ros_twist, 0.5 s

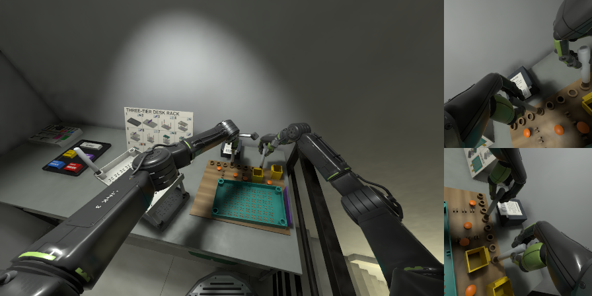R 639 -215 155, 0 0 -100, 82 57 0, 8, tips 16 37 123, 23 59 125, 5 59 125, -10 40 60, -21 39 54. L 668 -60 154, 0 0 -100, -98 20 0, 8, tips 15 -34 124, 24 -56 125, 6 -59 125, -10 -40 60, -21 -40 55. Base. Head 0 43. Camera 113 1 687, 73 0 -69, 0 -100 0

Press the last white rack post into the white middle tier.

right_twist: {linear: {x: -0.025, y: 0.024, z: 0.175}, angular: {x: 0.00, y: 0.01, z: 0.12}}
right_gripper: {position: 0.000}
right_thumb: {thumb_x: 0.000, thumb_y: -0.004, thumb_z: 0.000}
right_index: {index_x: 0.002, index_y: 0.002, index_z: 0.001}
right_middle: {middle_x: 0.002, middle_y: 0.001, middle_z: 0.001}
right_ring: {ring_x: -0.001, ring_y: 0.002, ring_z: -0.005}
right_little: {little_x: -0.001, little_y: 0.003, little_z: -0.005}
left_twist: {linear: {x: -0.035, y: 0.050, z: 0.176}, angular: {x: -0.01, y: 0.00, z: -0.10}}
left_gripper: {position: 0.000}
left_thumb: {thumb_x: 0.000, thumb_y: 0.000, thumb_z: 0.000}
left_index: {index_x: 0.000, index_y: 0.000, index_z: 0.000}
left_middle: {middle_x: 0.000, middle_y: 0.002, middle_z: 0.000}
left_ring: {ring_x: 0.000, ring_y: -0.003, ring_z: -0.006}
left_little: {little_x: -0.001, little_y: 0.000, little_z: -0.003}
cmd_vel: {linear: {x: 0.000, y: 0.000}, angular: {z: 0.000}}
head: {pan: 0.00, tilt: 0.00}
